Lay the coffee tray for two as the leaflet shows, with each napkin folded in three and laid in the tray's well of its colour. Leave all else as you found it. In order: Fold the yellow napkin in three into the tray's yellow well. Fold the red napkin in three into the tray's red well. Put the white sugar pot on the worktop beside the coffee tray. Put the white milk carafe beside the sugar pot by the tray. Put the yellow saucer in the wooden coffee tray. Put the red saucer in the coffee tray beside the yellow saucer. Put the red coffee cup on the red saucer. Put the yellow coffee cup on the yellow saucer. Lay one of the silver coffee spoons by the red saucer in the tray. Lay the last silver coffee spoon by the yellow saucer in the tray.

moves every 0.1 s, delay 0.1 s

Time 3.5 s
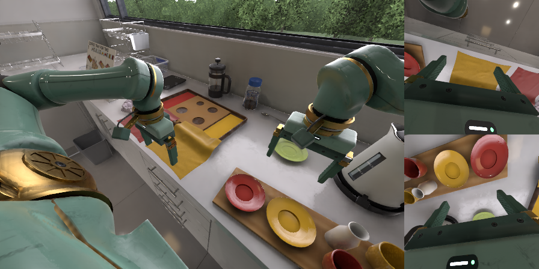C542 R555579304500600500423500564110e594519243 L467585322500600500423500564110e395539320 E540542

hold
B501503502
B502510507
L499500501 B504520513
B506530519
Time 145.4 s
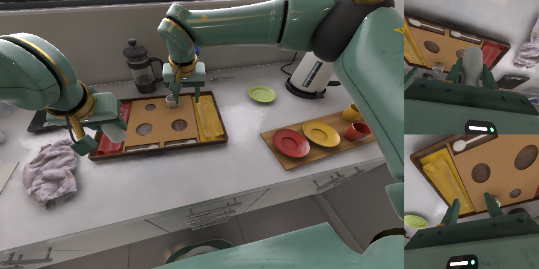C552 R486584348499599517400500494055e555520317 L440575312492592538402500480043e382510259 E488552

R505500493498504499500
hold
hold
hold
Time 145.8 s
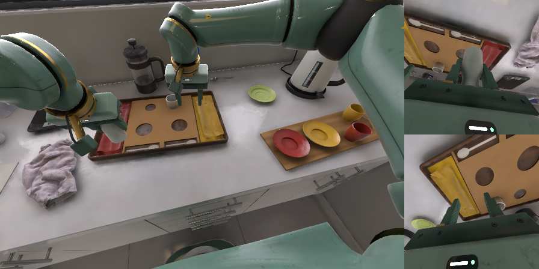C552 R488584346500599514400500499055e557520316 L440575312492592538402500480043e382510259 E488552

R508499498499502500500 L500499505
R517497496499505500503 L499500512500501500500
R528495493499509501500 L500501521500502500500
R536493491498513501495 L500501528500503500500
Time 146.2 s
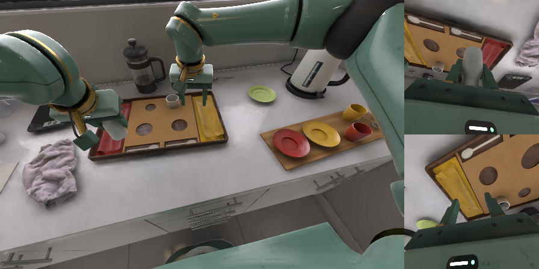C552 R493583345501599513400500504058e560519316 L440575316492592538402500481043e382510260 E488552

R541492491498514500500 L501502531500503500500
R544493492498515500500 L500502532501503500500
R545494492498515500500 L500502532501503500500
R546495491497515500500 L500502531501503500500
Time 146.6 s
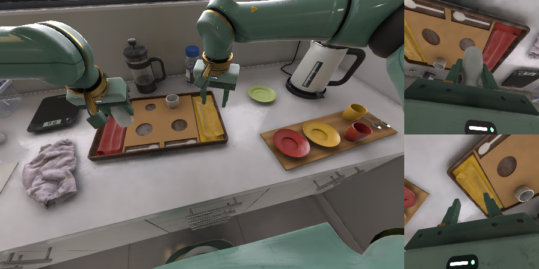C552 R510580342502599511403499525053e576517314 L440576329494592538401500485043e386513265 E488552

R546496490497516500500 L501503529501503500500
R545496488497516500503 L501503526501503500500
R545497488498515500500 L501503524501503500500
R546498489498514500495 L501503522
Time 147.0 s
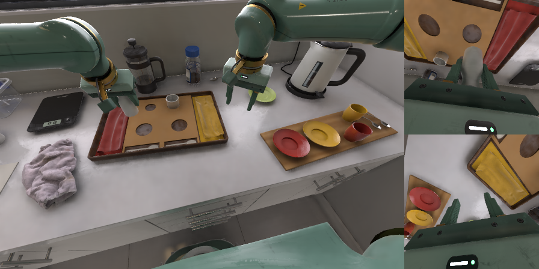C552 R529579337503600507411500546056e593518307 L440578341496592538401500490043e390517271 E488552

R548499489499513500500 L502504520501502500500
R549501488499513500500 L502504520
R549502487499513501500 L502504520500502500500
R549502487498512501500 L502504519
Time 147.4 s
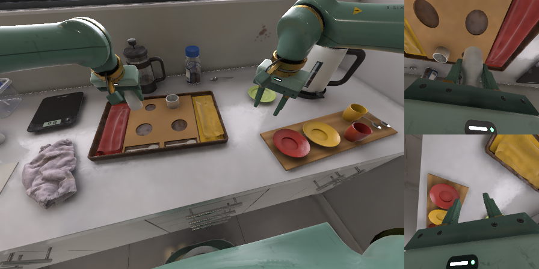C552 R549579333503600505422499563051e610520297 L441580351497592538400500492043e394521276 E488552

R549503487499512500500 L502505518501501500500
R548505487499513500500 L502505517501502500500
R548506486499513500500 L502506516
R548506487499513500500 L503507516501501500500
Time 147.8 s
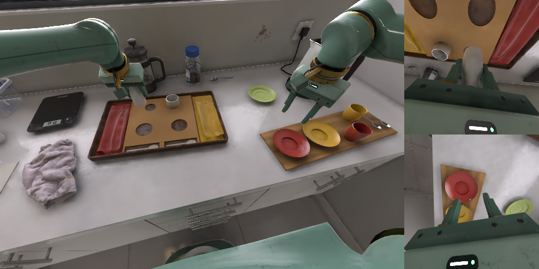C552 R570581327502600503435499576051e624527282 L441583359498592538400500495043e399524280 E488552

R546508488499513500500 L503507515501501500500
R544509490498513500503 L502507515500502500500
R542509492498512500500 L501509514500502500500
R540509494499512500500 L501510513
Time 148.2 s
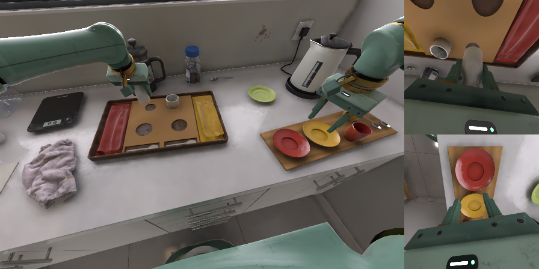C552 R589584323501600501450500587051e632535266 L442586365499592538400500497043e404528284 E488552

R536510496499513500500 L501511512501501500500
R532513497499514500503 L500513512
R527522499500514500503e502512486 L500519510
R523530500500513500496 L499522508500501500500
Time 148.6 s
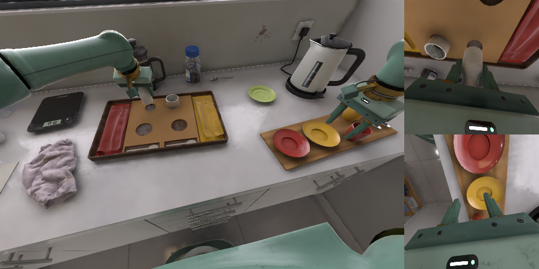C552 R603590322500600499468501595054e635541257 L443592371499592538400500498043e409533286 E488552

R517527501500510499500 L499519506
R511519501500507499500 L499512504
R505509500501504500500 L500506501
hold
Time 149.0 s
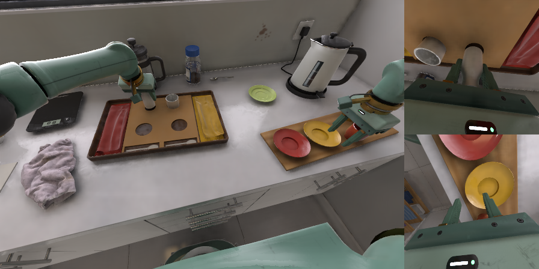C552 R610600322500600499481501598050e635543254 L442599373500592538400500499043e412538288 E488552

hold
hold
hold
R500500499
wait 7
L499500499
L499501499
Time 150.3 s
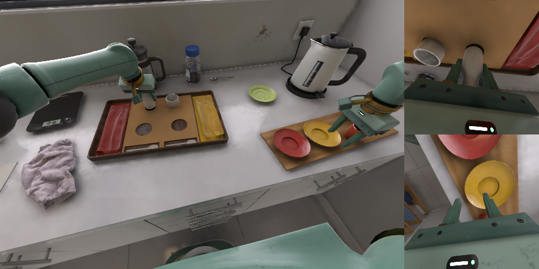C552 R610600322500600500482500598050e635543253 L442599373500592538400500499043e412538288 E488552

L498502499
L498502499e500498499
L499503499
L500503499
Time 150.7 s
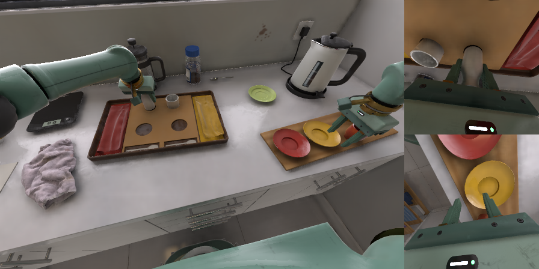C552 R610600322500600500482500598050e635543253 L442601373500592538400500499043e412539288 E488552

R500500500 L500504499
L499503499
L500502499
hold
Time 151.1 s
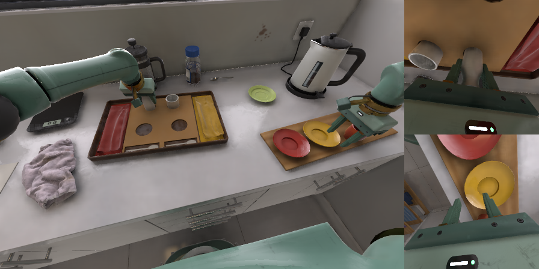C552 R610600322500600500482500598050e635543254 L442603373500592538400500499043e412540288 E488552

hold
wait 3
L500500500500500500515
hold
hold
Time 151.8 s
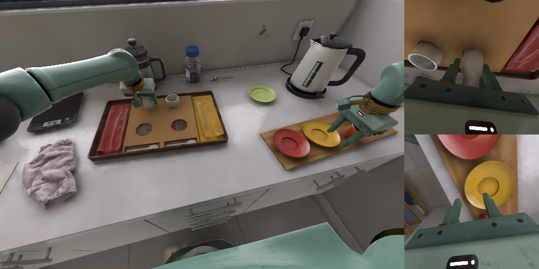C552 R610600322500600500482500598050e635543254 L442603373500592538400500499058e412540288 E488552

hold
L500495498
R499501500 L500488497
R498504500 L500479493501500500503
R498506501 L501470488
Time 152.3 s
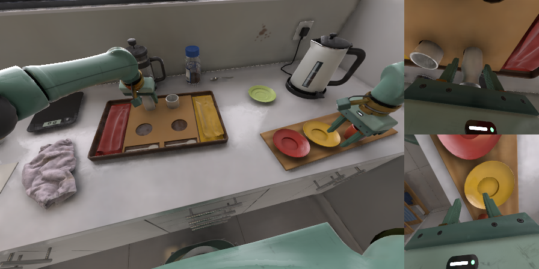C552 R610601322500600500482500598050e635543254 L442601372500592538400500499058e411539288 E488552

R498506500 L500466483501501500507
R499507499 L498467479501504500500
R499508499 L495471474502506500510
R499507499 L493475469504508499500e466482476
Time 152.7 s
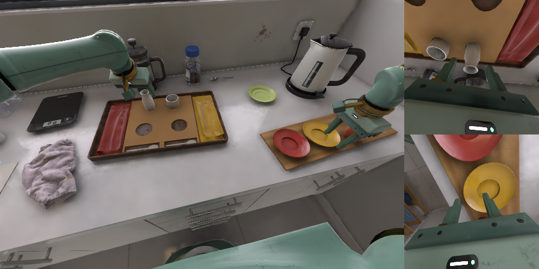C552 R609604322500600500482500598050e635543255 L442588366500591540400500502068e403530283 E488552

R499506499 L490480465505509499508
R500506500 L487485462504510499500
R500505500 L486491462504510499504
R499504500 L485497464504510499500
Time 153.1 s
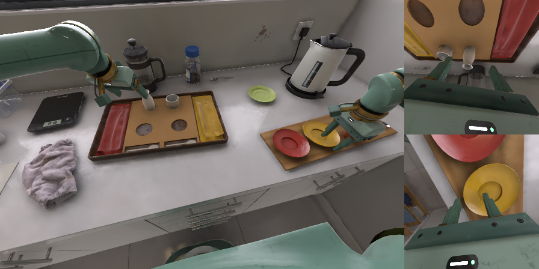C552 R609607323500600500482500598050e635543255 L437579352507588546401500514086e388525272 E488552

R499503500 L484499464503510498504
R500503500 L483500463503510498500
R501503500 L483501462503510498504
R500503499 L483501462503510498500
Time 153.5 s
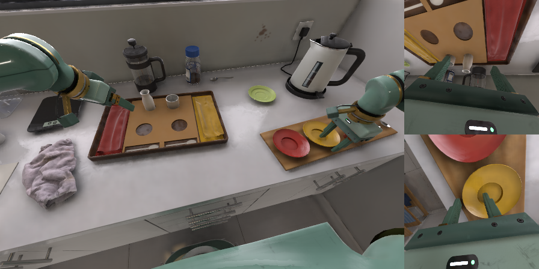C552 R609609323500600500482500598050e635543255 L431578336515585550404501528094e374528256 E488552

R500503499 L481501463504510498503
L479502463504510498500
R500501500 L478503463503510498504
R500501500 L477503463503510498500
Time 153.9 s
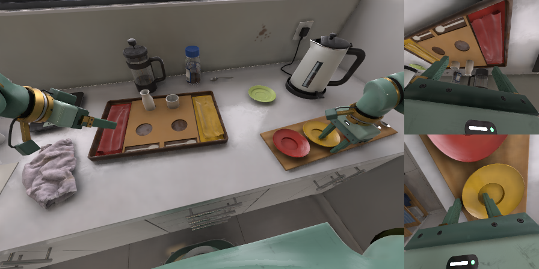C552 R609610323500600500482500598050e635543256 L423579321525581552409501542101e365533236 E488552

L477504464504510498504
L476505465504509498500
R500500500 L479505471503508499500
R500501500 L484504479502506499500
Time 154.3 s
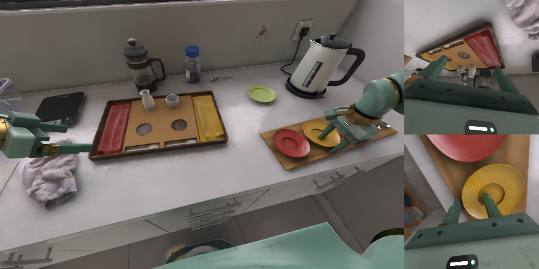C552 R609610323500600500482500598050e635543256 L413581306534577553416500554109e362537213 E488552

L490503488501504499500
L495501495
hold
hold
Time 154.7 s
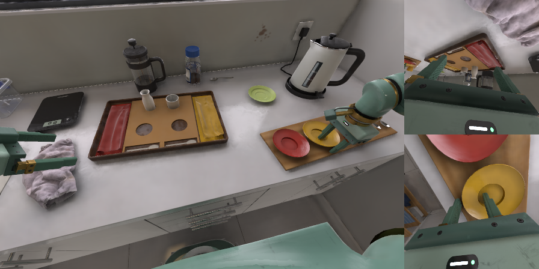C552 R609611323500600500482500598050e635543256 L408582300539576552420500560109e363538204 E488552

hold
R501501499500500500494
R501501499500500500487
hold
hold
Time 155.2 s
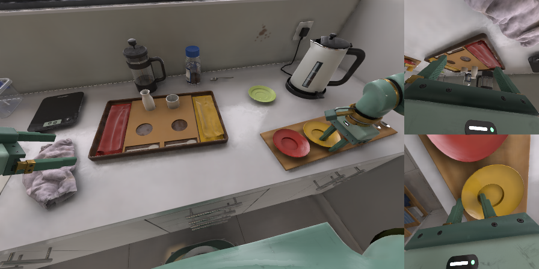C552 R609611323500600500482500598038e635543255 L408582300539576552420500559109e363538204 E488552

R500501500499500500462
hold
hold
hold
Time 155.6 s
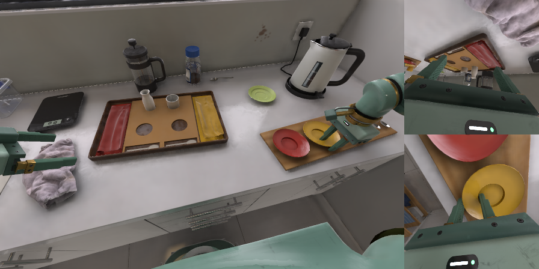C552 R609611323500600500482500598035e635543256 L408582300539576552420500559109e363538204 E488552

R500500500
R500498500
R500495500
R500492500
R500491499
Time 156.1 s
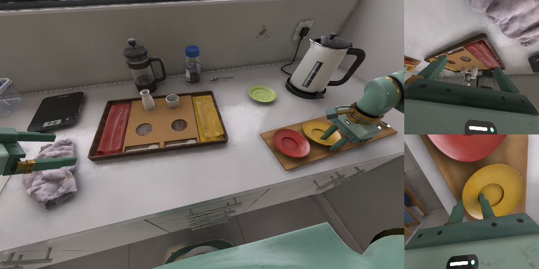C552 R609609323500600499482501598034e635543256 L408582300539576552420500559109e363538204 E488552

R500492499
R500495499
R500497499
hold
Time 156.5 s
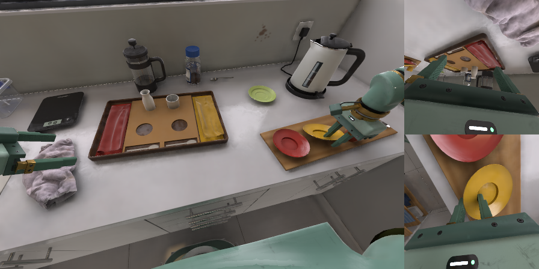C552 R609605323500600501482499598028e635543255 L408582300539576552420500559109e363538204 E488552

hold
hold
R500505497
R501507497498500499497
R501509497
